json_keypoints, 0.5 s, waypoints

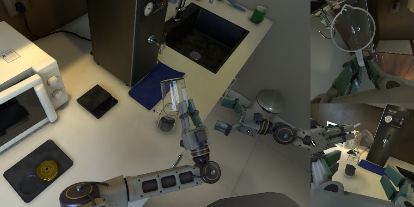R 521 -45 192, 53 84 -13, 85 -53 1, 110. L 519 106 251, 91 19 38, -20 98 0, 14. Camera 107 366 876, 56 -20 -81, -15 -98 13
{"right": {"points": [457.4, -146.0, 207.2, 465.8, -10.7, 191.3, 575.8, -79.8, 192.0]}, "left": {"points": [410.0, 83.3, 205.8, 515.3, 122.3, 251.3, 522.2, 89.3, 251.2]}}

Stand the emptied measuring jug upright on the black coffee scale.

{"right": {"points": [457.7, -145.8, 207.1, 466.1, -10.6, 190.9, 576.1, -79.7, 191.8]}, "left": {"points": [449.1, 110.3, 285.4, 566.4, 137.7, 288.0, 569.3, 117.7, 285.3]}}
